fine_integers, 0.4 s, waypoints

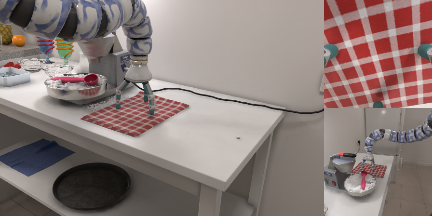R 650 -281 29, -1 0 -100, 71 -70 -1, 125, tips 0 -71 146, 61 35 146, -61 35 146. Camera -137 -893 406, 78 51 -36, 56 -83 3
64989,-28112,2910,-28943,-12059,101,12507,0,-7054,14634,6120,3509,14626,-6101,3537,14647

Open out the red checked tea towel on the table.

64928,-28057,1506,-28956,-12301,-36,12563,0,-7125,14688,6145,3533,14619,-6129,3560,14640
